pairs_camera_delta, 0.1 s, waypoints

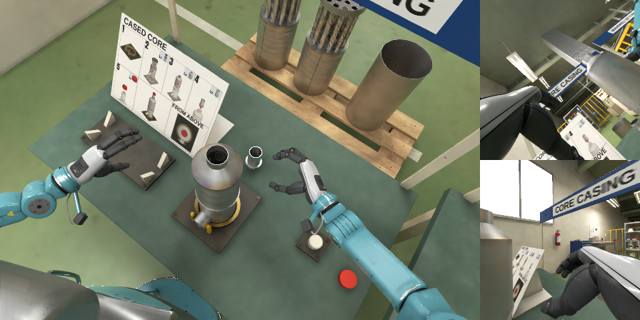R 93 27 799, -75 -11 65, 17 -98 3, 56, tips 15 10 125, 21 80 125, 4 82 125. L -272 -21 775, 63 -29 72, -46 61 65, 96, tips 15 12 123, 22 -106 124, 4 -106 126. Base. Camera 956, 6 -43 -90

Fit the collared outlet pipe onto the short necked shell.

R: position x=+4 y=-13 z=+13 rotation rx=+2.0 ry=+8.2 rz=-4.3 grip=+3 thumb thumb_x=+0 thumb_y=+0 thumb_z=+0 index index_x=+0 index_y=+3 index_z=+0 middle middle_x=+0 middle_y=+2 middle_z=+0 | L: position x=+0 y=+0 z=-1 rotation rx=+0.0 ry=-0.1 rz=-0.2 thumb thumb_x=+0 thumb_y=+0 thumb_z=+0 index index_x=+0 index_y=-1 index_z=+0 middle middle_x=-1 middle_y=-1 middle_z=+0 | base forward=+0 left=+0 turn_left=+0.0
